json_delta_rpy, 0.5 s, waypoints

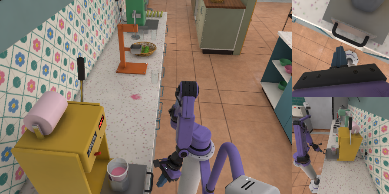R 176 193 69, 38 24 -89, 56 -83 1, 0. Camera 183 702 995, 9 -77 -63, -99 -11 0

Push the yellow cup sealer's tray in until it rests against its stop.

{"arm": {"position": {"x": 59.5, "y": 1.5, "z": -3.8}, "rotation": {"roll": 1.2, "pitch": -1.4, "yaw": -4.5}, "grip": 0.01}}
